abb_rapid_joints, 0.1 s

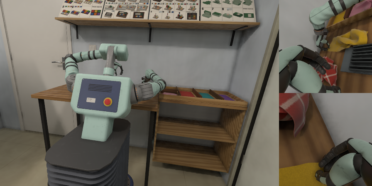R joints 103 46 -52 55 101 -79 20, 783 -157 811, -2 -1 -100, 85 52 -2, 8, tips 13 32 102, 17 50 103, 4 54 104. L joints 136 69 -69 119 118 -83 71, 508 40 987, 7 -6 -100, -77 63 -9, 35, tips 13 -15 104, 18 -63 105, 3 -63 106. Torso joints 53. Base. Camera -651 -317 1158, 95 13 -27, 15 -99 6
T_ROB_R: MoveAbsJ [103.2,46.3,-52.5,55.4,100.7,-78.9,20.2], vmax, fine, tool0;
T_ROB_R: g_MoveTo 7.9;
T_ROB_R: Set_thumb [13.4,31.7,102.0];
T_ROB_R: Set_index [17.1,50.3,103.4];
T_ROB_R: Set_middle [3.6,54.1,104.0];
T_ROB_L: MoveAbsJ [136.0,69.5,-68.7,118.6,118.2,-82.6,71.5], vmax, fine, tool0;
T_ROB_L: g_MoveTo 35.1;
T_ROB_L: Set_thumb [12.5,-15.4,104.3];
T_ROB_L: Set_index [17.9,-63.3,105.4];
T_ROB_L: Set_middle [3.3,-62.9,105.5];
Set_torso [53.3];
Set_base [0.0,0.0,0.0];

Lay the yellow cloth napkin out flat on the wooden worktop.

T_ROB_R: MoveAbsJ [103.0,46.4,-52.5,55.5,100.8,-78.9,20.2], vmax, fine, tool0;
T_ROB_R: g_MoveTo 20.1;
T_ROB_R: Set_thumb [13.0,23.0,104.3];
T_ROB_R: Set_index [17.9,56.3,105.4];
T_ROB_R: Set_middle [3.6,55.5,105.4];
T_ROB_L: MoveAbsJ [135.9,69.5,-68.7,118.5,118.1,-82.6,71.4], vmax, fine, tool0;
T_ROB_L: g_MoveTo 35.4;
T_ROB_L: Set_thumb [12.7,-15.2,104.3];
T_ROB_L: Set_middle [3.3,-63.7,105.5];
